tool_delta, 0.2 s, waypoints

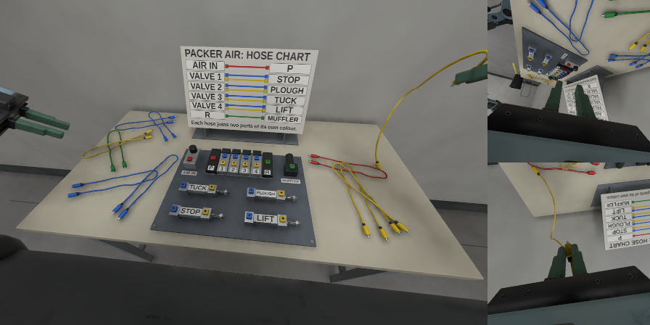R 448 137 337, -3 67 74, -100 2 -6, 12. L -479 269 340, 72 67 18, -25 0 97, 25. Base. Head 5 50. Camera 521, 0 76 64, 100 0 0

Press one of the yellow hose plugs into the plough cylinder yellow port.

R523551512490503490488 L500500500500500500500
